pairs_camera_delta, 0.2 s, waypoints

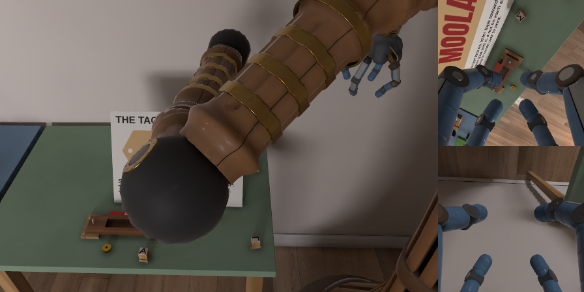R 448 -195 1201, -9 67 73, -72 -55 42, 90, tips 0 -55 179, 54 0 179, 0 55 179, -54 0 179. L -42 -1 946, -22 64 74, 91 40 -8, 41, tips 0 31 179, 30 0 179, 0 -30 179, -30 0 179. Base. Camera 973, -3 -75 -66

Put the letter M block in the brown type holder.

R: position x=+0 y=+2 z=-6 rotation rx=+0.5 ry=-0.2 rz=-0.1 grip=+1 thumb thumb_x=+0 thumb_y=+0 thumb_z=+0 index index_x=+1 index_y=+0 index_z=+1 middle middle_x=+0 middle_y=+0 middle_z=+1 ring ring_x=-1 ring_y=+0 ring_z=+1 | L: position x=-1 y=+3 z=-4 rotation rx=+0.3 ry=-0.1 rz=-0.5 grip=+1 thumb thumb_x=+0 thumb_y=+1 thumb_z=-1 index index_x=+0 index_y=+0 index_z=+0 middle middle_x=+0 middle_y=-1 middle_z=+0 ring ring_x=-1 ring_y=+0 ring_z=+0 | base forward=+15 left=-23 turn_left=-1.3
